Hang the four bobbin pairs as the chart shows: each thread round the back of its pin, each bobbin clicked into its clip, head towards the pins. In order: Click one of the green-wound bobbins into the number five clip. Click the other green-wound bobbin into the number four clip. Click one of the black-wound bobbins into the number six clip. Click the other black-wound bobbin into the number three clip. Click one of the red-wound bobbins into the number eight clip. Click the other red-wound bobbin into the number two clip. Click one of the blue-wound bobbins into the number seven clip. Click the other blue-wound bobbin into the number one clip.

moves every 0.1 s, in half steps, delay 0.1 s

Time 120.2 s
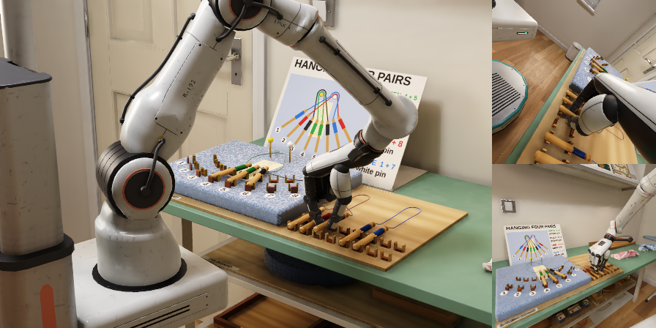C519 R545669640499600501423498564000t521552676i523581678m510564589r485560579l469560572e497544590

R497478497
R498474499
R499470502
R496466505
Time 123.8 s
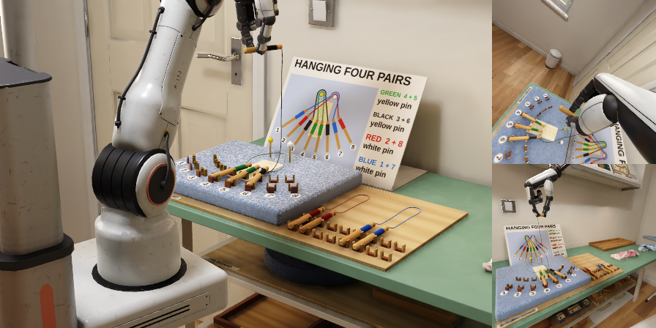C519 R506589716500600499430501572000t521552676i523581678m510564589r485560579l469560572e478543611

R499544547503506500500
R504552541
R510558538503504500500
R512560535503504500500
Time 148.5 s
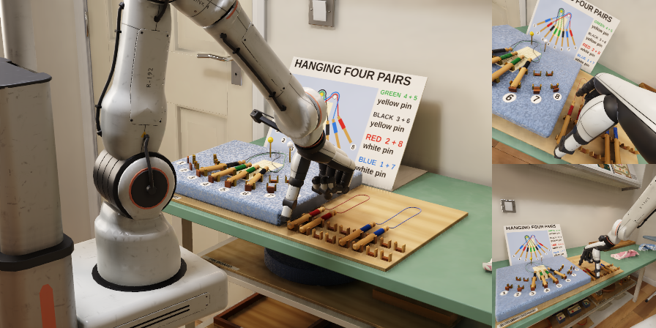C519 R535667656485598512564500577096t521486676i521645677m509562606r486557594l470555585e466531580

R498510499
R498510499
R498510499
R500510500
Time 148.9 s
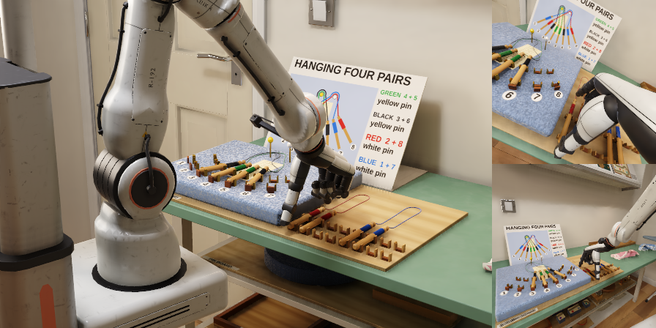C519 R535669656485598512564500577096t521486676i521645677m509562606r486557594l470555585e467532581

R500510500
R500508500
R498506499
R498506499
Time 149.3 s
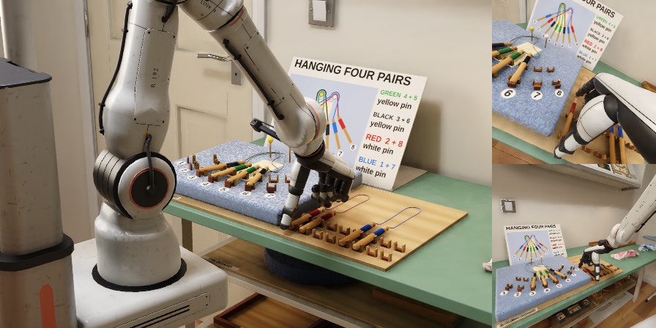C519 R535671656485598512564500577096t521486676i521645677m509562606r486557594l470555585e469532582

R500506500
R500504500500498500500
R501504498
hold
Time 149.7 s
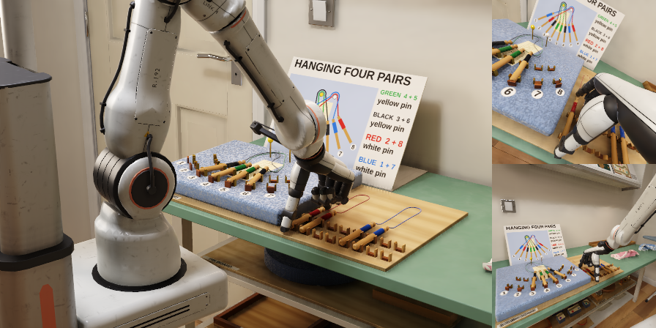C519 R535672656485598512563500577096t521486676i521645677m509562606r486557594l470555585e470532583

R498502499
hold
hold
hold
Rt500507501i500495501
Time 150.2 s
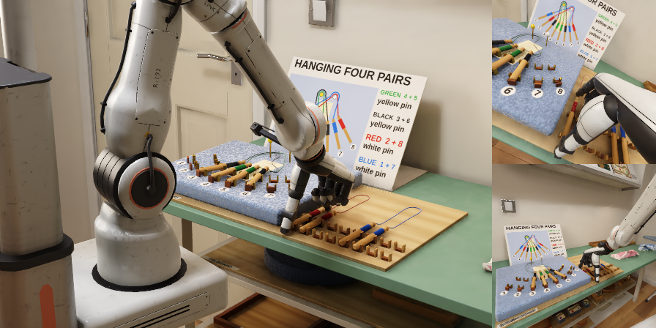C519 R535673656485598512563500577096t521486676i521645677m509562606r486557594l470555585e470532583

R500498497
R500496497t500506500
Rt500504501i500501500m500500499r500500499
Rt500509502i500497501m500500496r500501497l500500497
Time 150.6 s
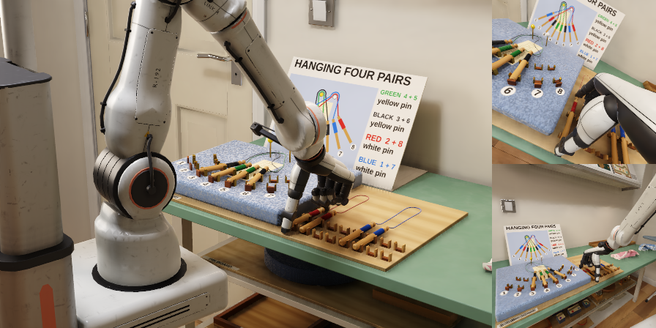C519 R535672656485598512563500577090t521489676i521639679m509562606r486557594l470555585e470532582

Rt500513503i500494502m500499495r500500496l501500496
Rm500500495r500500496l501501496
Rm500500495r500500496l501501496
Rm500500496r500500496l501501496
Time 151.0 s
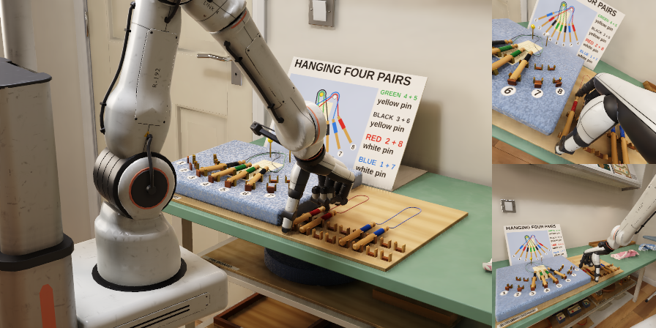C519 R535672656485598512563500577088t522493677i521641678m509562600r486557589l470556580e470532583

Rm500500496r500501496
Rm500500496r500501496l500501497
Rm500500496r499501496l500501497
Rm500500496r499501496l500501497
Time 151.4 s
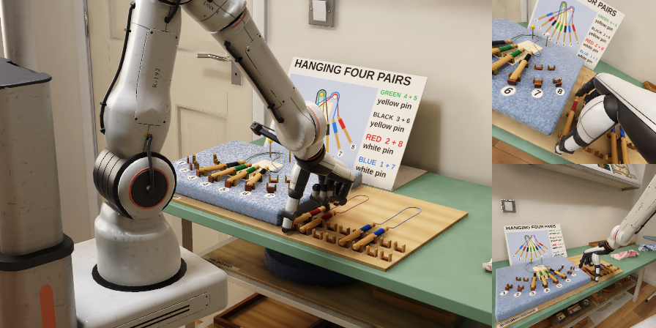C519 R535672656485598512563500577088t522493677i521641678m509562594r486558584l470557576e470532583

hold
Rm500501497r500502498l499501498
hold
hold
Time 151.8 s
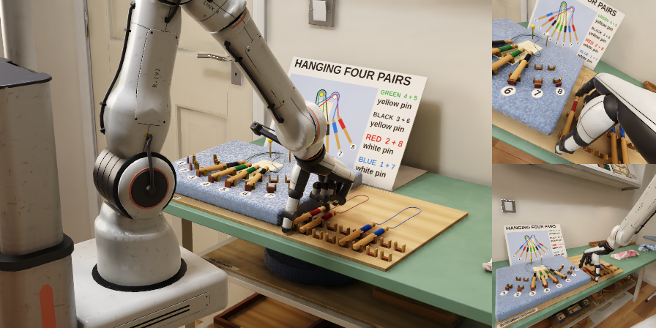C519 R535672656485598512563500577088t522493677i521641678m509563589r486560580l468559572e470532583

Rm500501499r499502498
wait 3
R501496498
R501492498
R501488498
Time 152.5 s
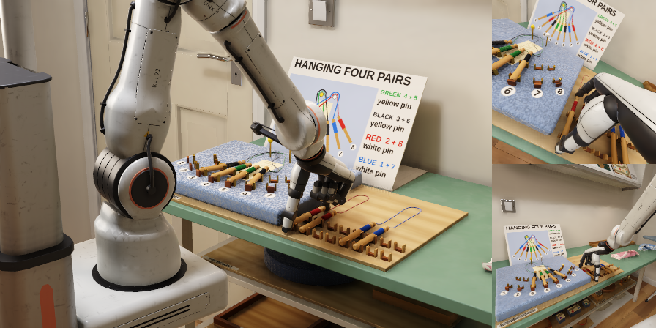C519 R535672656485598512563500577089t522493677i521641678m509564589r485561579l468559572e470532582

R500486497
R498484499
R498482499
R498480499
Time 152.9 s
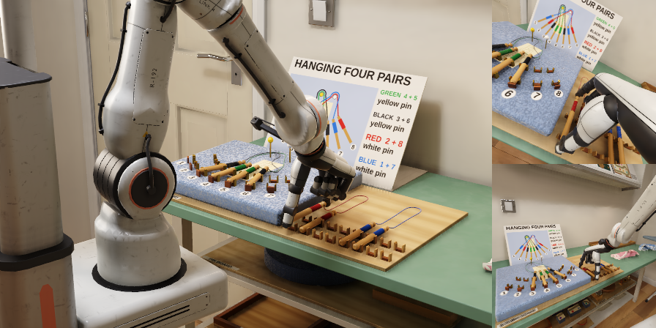C519 R535668656485598512563500577089t522493677i521641678m509564589r485561579l468559572e467532581

hold
R501496498
hold
hold
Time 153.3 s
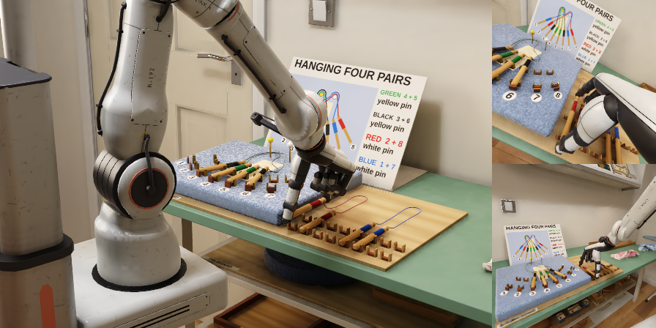C519 R535667655485598512563500577089t522493677i521641678m509564589r485561579l468559572e466531580

R501494496
R507492492
R513492488
R520494483
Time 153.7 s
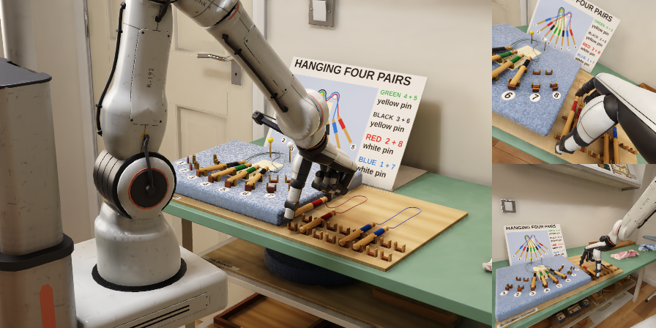C519 R537666654485598512563500577089t522493677i521641678m509564589r485561579l468559572e466531580

R523494480
R523496480
R520500480
R521502479
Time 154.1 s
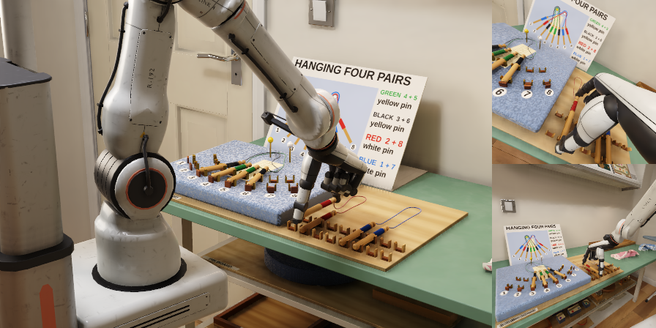C519 R542665650485598512563500577089t522493677i521641678m509564589r485561579l468559572e468532579

R523502480
R523502480
R520504483
R515506486
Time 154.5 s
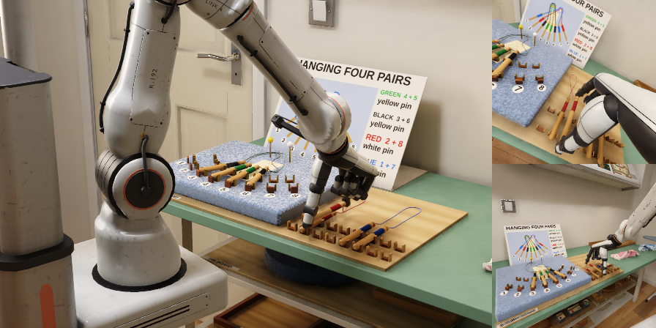C519 R547666646484598512563500577089t522493677i521641678m509564589r485561579l468559572e471532580

R511508491
R507506495
R503502497
hold
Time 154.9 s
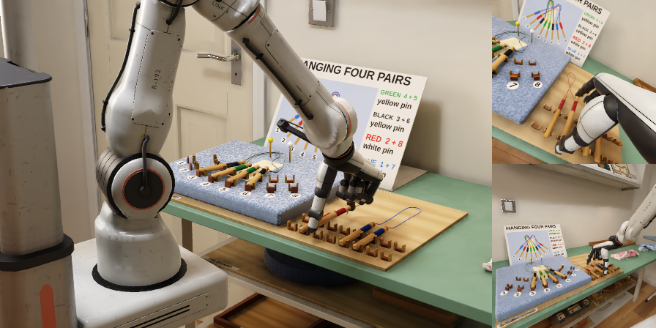C519 R548668645484598512563500577089t522493677i521641678m509564589r485561579l468559572e473533580

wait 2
R500500500
R497504500
R497508500
R497508500
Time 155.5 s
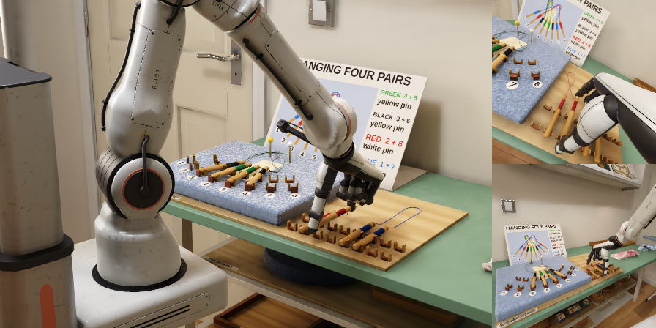C519 R548669645485598512563500577089t522493677i521641678m509564589r485561579l468559572e474533580

R498508499
R498508499
R498508499
R498506499
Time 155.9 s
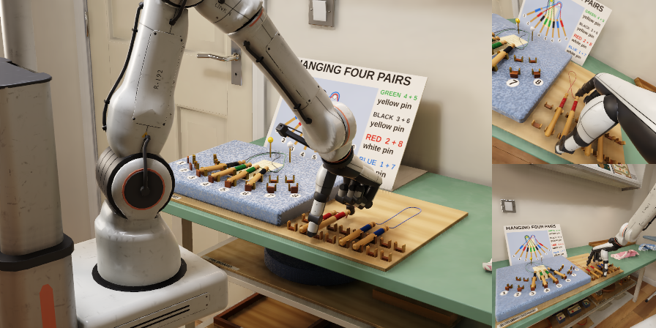C519 R548670645485598512563500577089t522493677i521641678m509564589r485561579l468559572e475533581

R498506499
R498504499
R500504500
R500504500
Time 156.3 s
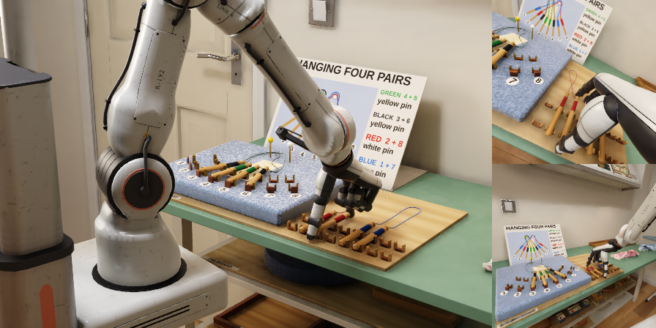C519 R548672645485598512563500577089t522493677i521641678m509564589r485561579l468559572e476534581

hold
R498500499
hold
hold
hold
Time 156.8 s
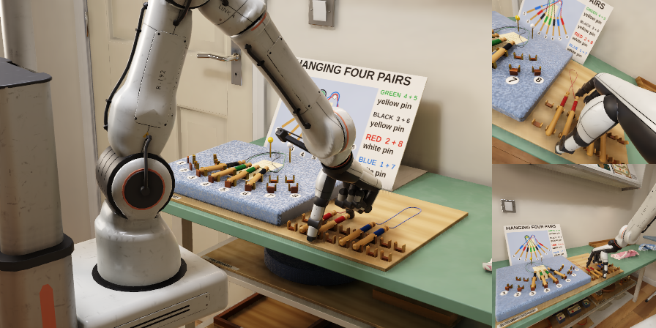C519 R548672645485598512563500577089t522493677i521641678m509564589r485561579l468559572e476534582

Rt500505501i500495501m500499504r500499502l501499502
Rt500497500i500502500m500497510r500498506l502498507
Rt500492498i500506498m500500511r501495510l501499508
Rt500492498i500507498m500500509r500497510l501498509
Rm500500508r500499507
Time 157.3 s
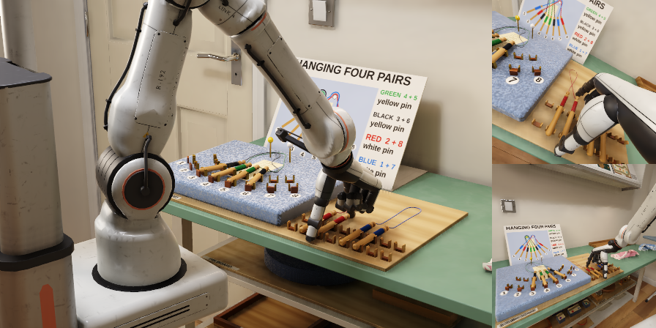C519 R548672645485598512563500577100t521484675i521649676m509562602r486557591l470556582e476534582

Rt500498500r500500503l501499504
Rr500500502
Ri500499500
hold
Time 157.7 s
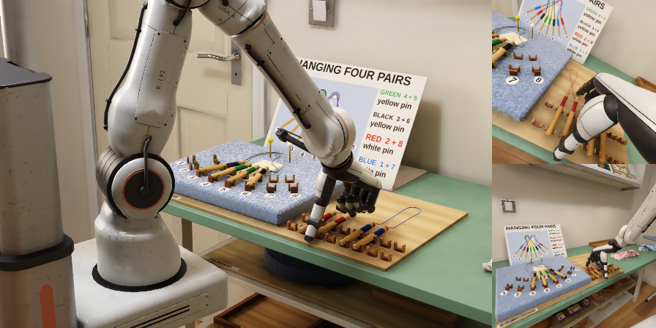C519 R548672645485598512563500577100t521484675i521648676m509562606r486557593l470556585e476534582

hold
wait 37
R498496499
R498490499
R498482499
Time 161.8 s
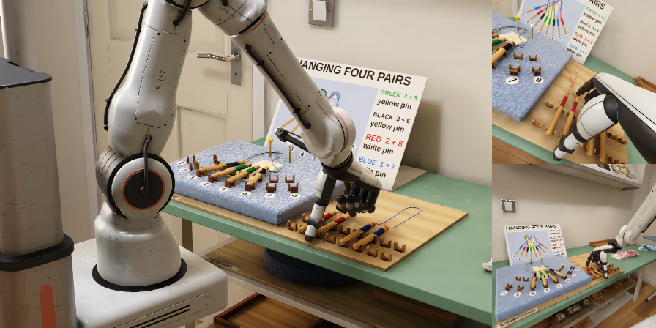C519 R548672645485598512563500577100t522484675i521648676m509562606r486557594l470556585e476533581

R498476499
R500470500
R500468500
R498478499
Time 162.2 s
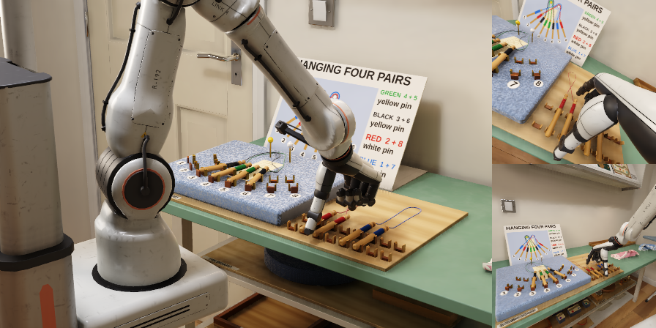C519 R548667645485598512563500577100t521484675i521648676m509562606r486557594l470556585e471532579

R498492499
hold
R500498500
hold
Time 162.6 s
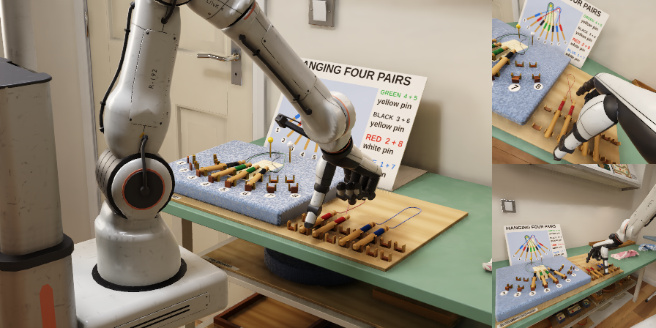C519 R548665645485598512563500577100t521484675i521648676m509562606r486557594l470556585e471532579

hold
hold
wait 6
R498494499500494500500t500509502i500488502
R498490499502486501500t500514502i500482502
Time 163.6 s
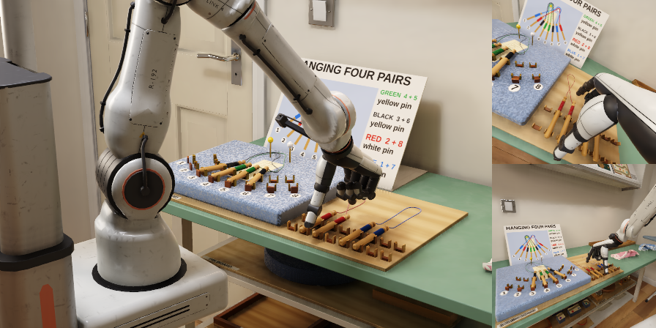C519 R547665645484598512562500579096t521486675i521645677m509562606r486557594l470556585e471532579

R500484497502478501500t500514501i500483501
R501482496500472500500i500487500
R501484496500468500500i500488500
R500492494502466501500i500487500
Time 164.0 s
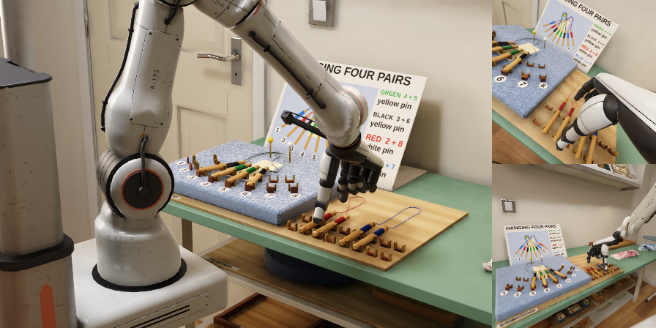C519 R548661644483598509545500589069t522502679i521623678m509562606r486557594l470556585e474533579

R498496496500466503500t500486498i500487500
R498500496499466502500i500488500
R497500497500468500500i500488500
R497500497502468501500t500499500i500488500
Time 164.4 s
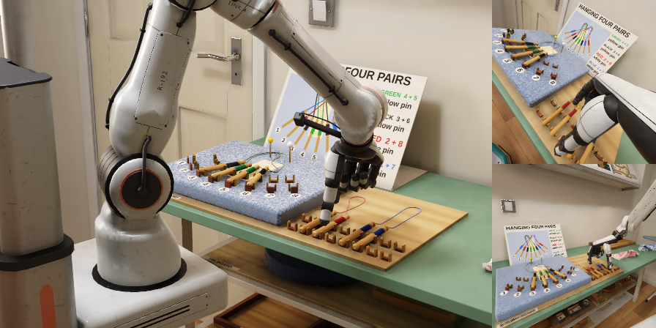C519 R547661643481598504521500598075t522488676i521607678m509562606r486557594l470556585e480535581

R497500497500466503500i500488500
R497500497499466502500i500488500
R497500497500468500500i501488500
R497500497502468501500t500505501i500498499m500500499l500500499
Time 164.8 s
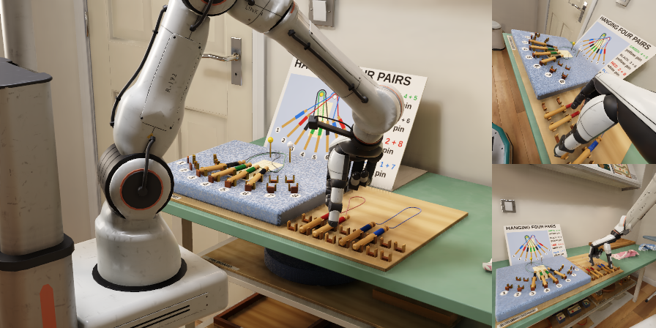C519 R547661642481598499493500600066t522489677i522590678m509562606r486557594l470556585e487537583

R497500497500466503500t500502500i500499500m499500500l500499500
R494498498499466502500t500506500i500498500
R494498498499468502500t500509499
R494498498499468502500t500511500
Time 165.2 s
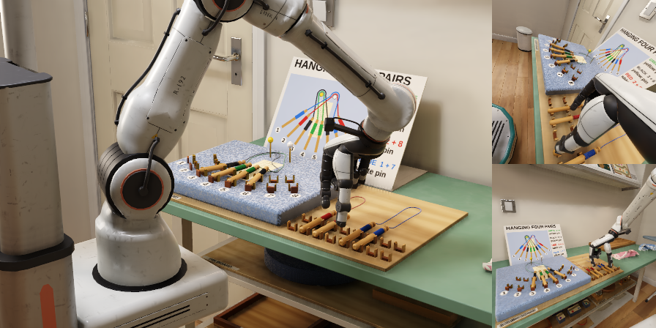C519 R546661642482598494471500596057t522497677i522589678m508561606r486557594l470555585e492540586

R494500498500468500500t499511500l500501500
R494500498500466500500t499512500
R494502498499466502500t500512500
R494506498499468502500t500513500
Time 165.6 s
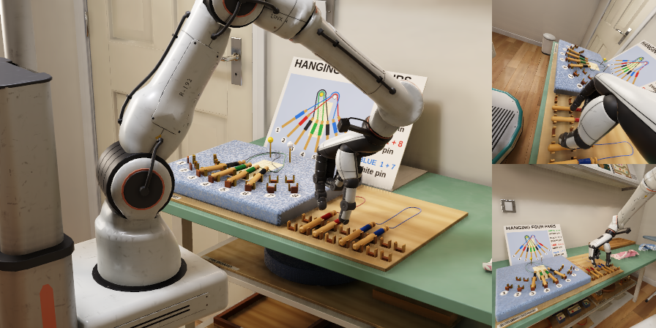C519 R546661641484598490448500585042t521512677i522588678m508561606r486557594l470556585e497543589

R494512498499468502500t500514500
R494514498499468502500t500515500
R496514499500472500500t500515500
R496510499500476500500t500514500
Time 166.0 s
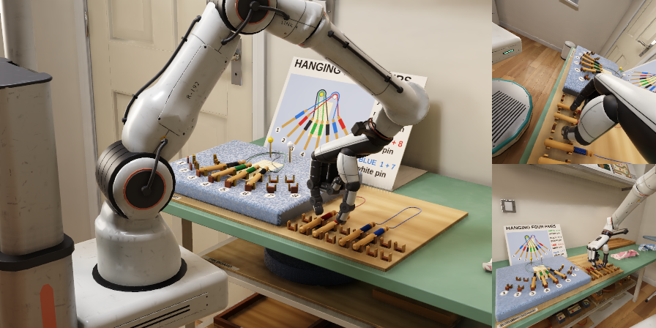C519 R545665641487598486428500570021t521532677i522588678m508561606r486557594l470556585e501547593

R497506497499482502500t500513500
R497504497499488502500t500502499
R498502499t500503499i500495499m501500498r500501499l501500498
Rt500503500i499499500m501500500r500501500l501500500
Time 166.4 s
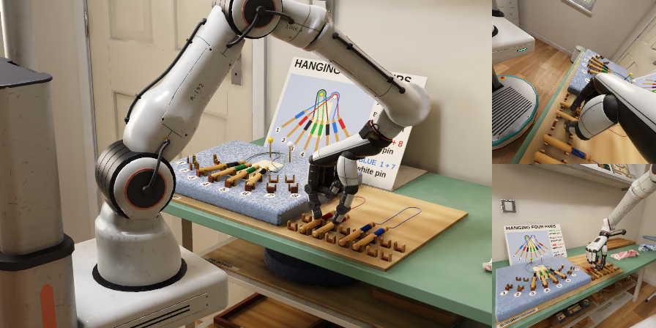C519 R545666641488598485423500564014t521539676i523587678m509561605r486557593l470556584e502548595

hold
Rt500504500r500500501l500500501
Ri500498500
R500500500t500502500i500499500
R501502498t500502500i500499500
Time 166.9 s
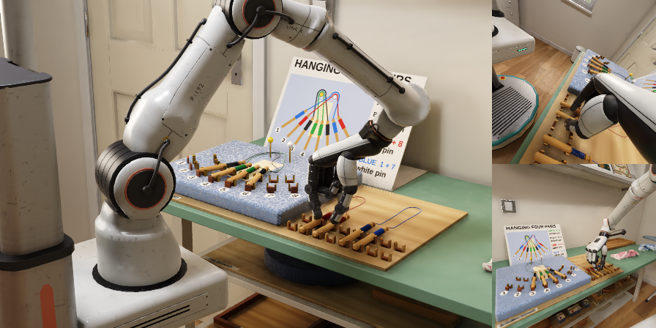C519 R545666641488598485423500564008t522545676i522585678m509561605r486557594l470556585e502549596

R501506498t500507498i501494498m499500497r500500497l500500498
R501508498t499500500i500501500m499500500r500499500l500499500
R501508498t500504499i500496499m500500499r500500499l500500499
R498508499t501508498i501493498m500500496r500501496l501501497
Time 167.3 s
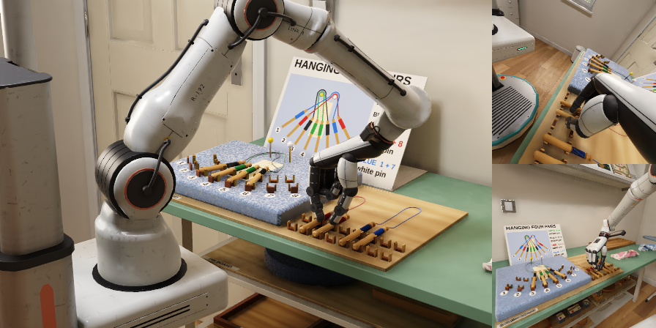C519 R546668641487598485423500564004t521548676i523583677m509562605r486557593l470555584e504550596

R498508499t501513496i502488496r500500496l501501496
R498510499t499497502i499505502m500500503r500500502l500500502
R498508499t499496502i499505502m500500504r500500503l500499502
R497506497t499493503i498509503r500500503l500499503
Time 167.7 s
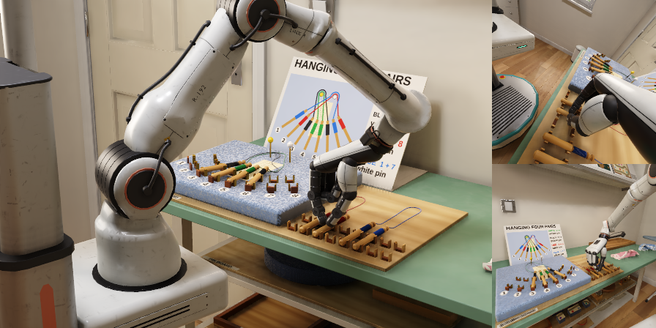C519 R546670641487598485423500564000t521553675i523580677m509561603r486557592l470556583e504550596

R497504497t500497501m500500501
R498504499i499504501r500500501
R498504499i500501500
hold
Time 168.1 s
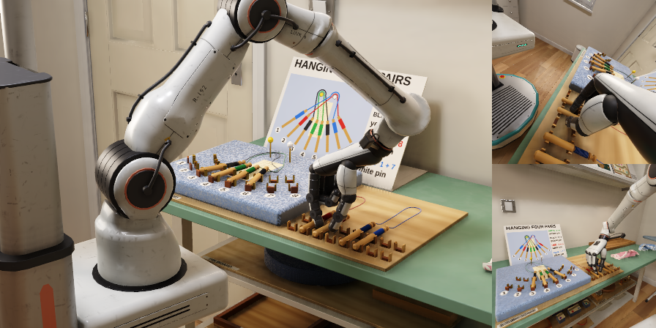C519 R545671641487598485423500564003t521549677i522585678m509562606r486557593l470555585e505551596

R498502499
R500502497
R498502499
R500500500
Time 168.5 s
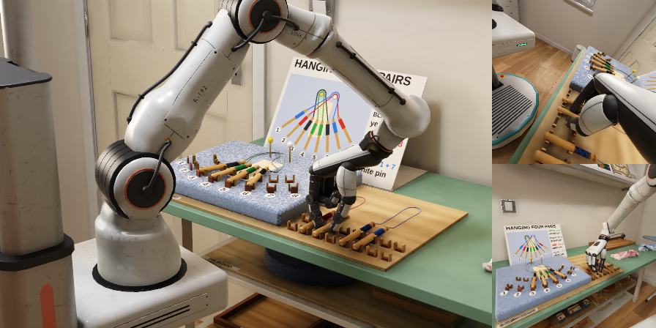C519 R545672641487598485423500564003t521549677i522585678m509562606r486557594l470555585e505551597

R500500500
hold
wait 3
R497498497t500505500i500496500
R497496497t500506500i500495500
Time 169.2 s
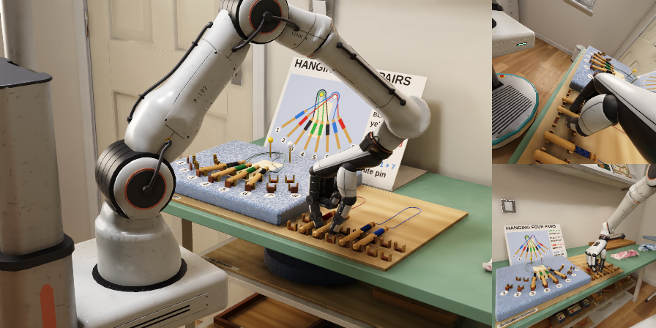C519 R545672641487598485423500564003t521549677i522584678m509562606r486557594l470555585e505551597

Rt500506500i500497500
Rt501504499i501496499
Rt501509496i502490496m500500496r500501497l500501497
Rt502514495i503485495m500499495r500500496l501501496
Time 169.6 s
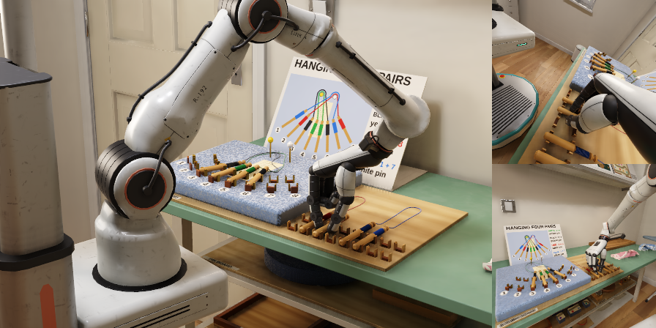C519 R545672641488598485423500564000t521552677i522583679m509562605r486557593l470555585e505551597

Rt501515495i502485495r500500496
Ri502485495m500500495r500500496l501501496
Rm500500495r500500496
Rr500501496l500501497
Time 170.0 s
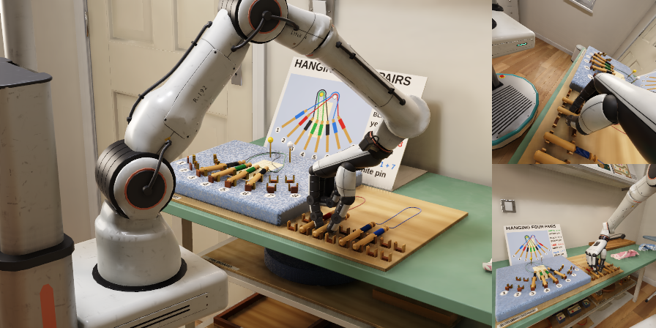C519 R545672641487598485423500564000t521552677i523582678m509561599r486557588l470557579e505551597

Rm500500496r500501496l500501497
Rm500500496r500501496l500501497
hold
Rm500501496r499501497l500501497
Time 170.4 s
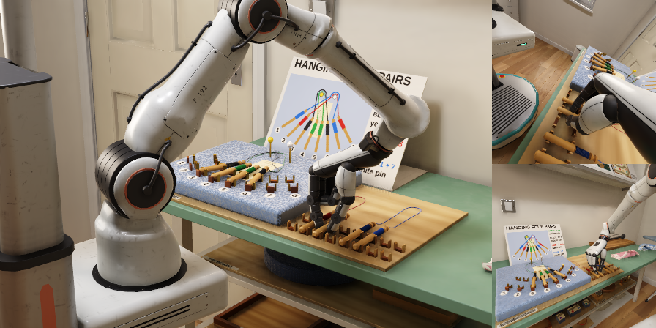C519 R545672641487598485423500564000t521552677i523582678m509561593r486558583l470558575e505551597

hold
hold
R498498499m500502498r500502498
R498494499
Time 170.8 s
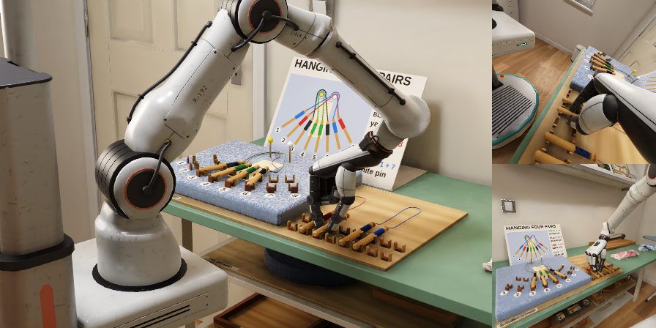C519 R545672641487598485423500564000t521552677i523582678m509563590r486559580l469559573e505551597

R498490499
R498488499
R500486497
R500484497
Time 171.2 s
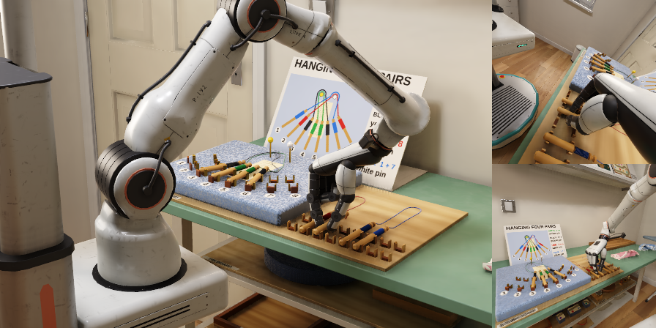C519 R545670641488598485423500564000t521552677i523582678m509565589r486560579l469559573e504550596

R497478497
R497474500
R500472503498498499500
R502474507
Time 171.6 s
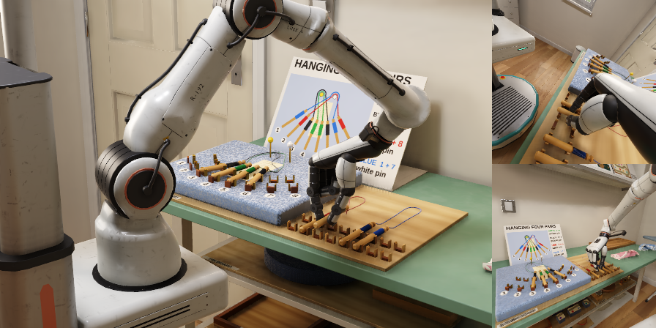C519 R545665640488598485423500564000t521552677i523582678m509565589r486560579l469559573e502548595

R502466515497498500500
R502458523498494499500
R501454533497490497500
R498458536497486497500
